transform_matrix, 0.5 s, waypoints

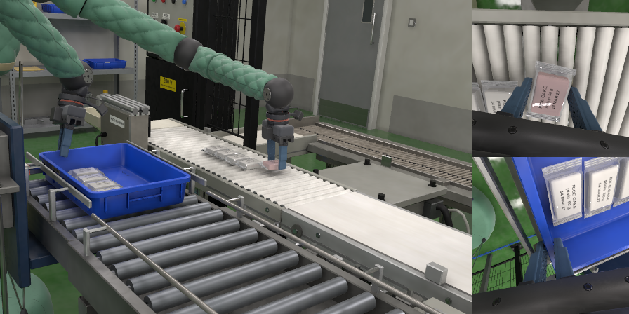R 547 140 74, 23 -29 -93, 97 0 24, 12. L 773 702 32, 1 6 -100, 98 -21 0, 53. Camera 1888 -350 481, -75 60 -28, 61 79 6
right matrix: 0.072 0.971 0.228 0.547 0.957 -0.003 -0.289 0.140 -0.280 0.239 -0.930 0.074; gripper: 0.012
left matrix: 0.208 0.978 0.014 0.773 0.976 -0.209 0.058 0.702 0.060 0.002 -0.998 0.032; gripper: 0.053

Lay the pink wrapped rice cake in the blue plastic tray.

right matrix: 0.075 0.970 0.232 0.547 0.957 -0.005 -0.289 0.139 -0.279 0.244 -0.929 0.073; gripper: 0.000
left matrix: 0.684 0.728 0.046 0.772 0.727 -0.685 0.036 0.527 0.058 0.009 -0.998 0.120; gripper: 0.043
